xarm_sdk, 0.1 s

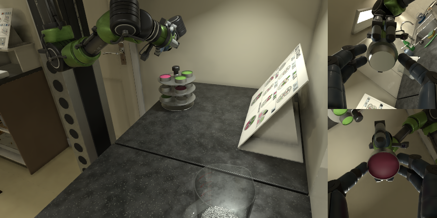R 428 -76 1212, -32 91 -26, -86 -17 48, 44, tips 0 -31 145, 12 31 146, -12 31 146. L 420 -57 1206, 32 -91 26, -40 -38 -84, 52, tips 0 35 146, 12 -34 147, -12 -33 146. Base. Camera 771 -762 1353, -41 78 -48, 90 43 -7
right.set_servo_cartesian([427.8, -75.8, 1212.5, 118.2, 56.8, -136.4])
right.set_gripper_position(300)
right.move_thumb(0.0, -30.5, 144.9)
right.move_index(11.5, 31.5, 146.4)
right.move_middle(-11.5, 30.7, 146.5)
left.set_servo_cartesian([419.7, -56.6, 1206.0, -72.9, -29.0, -168.9])
left.set_gripper_position(348)
left.move_thumb(0.0, 35.3, 145.6)
left.move_index(11.5, -33.7, 146.5)
left.move_middle(-11.5, -33.2, 146.4)
base.move(0.0, 0.0, 0.0)

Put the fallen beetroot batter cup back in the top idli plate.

right.set_servo_cartesian([427.7, -75.7, 1212.6, 118.1, 56.8, -136.4])
right.set_gripper_position(199)
right.move_thumb(0.0, -18.0, 141.4)
right.move_index(11.5, 20.9, 144.5)
right.move_middle(-11.5, 19.9, 144.5)
left.set_servo_cartesian([419.7, -56.8, 1205.9, -72.9, -29.0, -168.9])
left.set_gripper_position(458)
left.move_thumb(0.0, 42.7, 145.6)
left.move_index(11.5, -42.0, 146.5)
left.move_middle(-11.5, -41.5, 146.4)
base.move(0.1, 0.1, 0.0)
